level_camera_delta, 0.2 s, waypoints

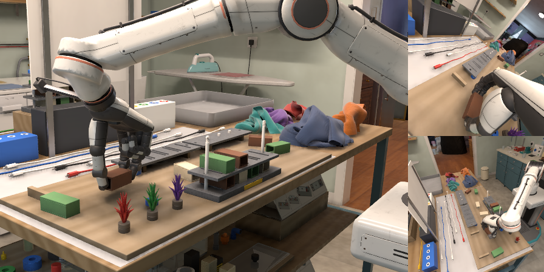R -186 328 994, -1 100 0, 43 0 90, 66, tips 21 22 176, 34 109 178, 9 109 178, -14 57 85, -30 57 77. Base. Camera 1233, 1 23 97, 100 -3 0

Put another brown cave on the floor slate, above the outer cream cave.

R501493500500500500486t500512499i500493499m500493499r500501497l500501498 B500501500
